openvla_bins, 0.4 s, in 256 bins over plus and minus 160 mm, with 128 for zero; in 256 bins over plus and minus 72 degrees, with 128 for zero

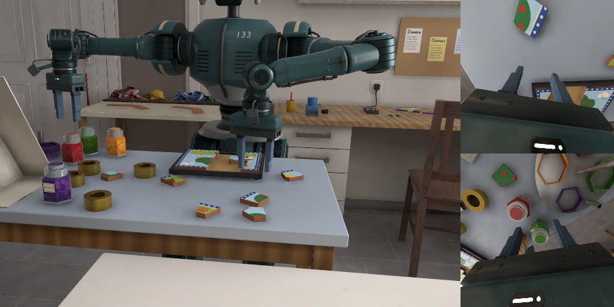R -466 -109 1180, -2 96 27, -86 -15 49, 61. L 58 26 974, -2 96 27, -92 -12 37, 56. Base. Camera 343, 2 -96 -27

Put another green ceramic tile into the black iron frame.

128 128 128 128 128 128 142 127 151 73 127 146 133 129 128 128 128
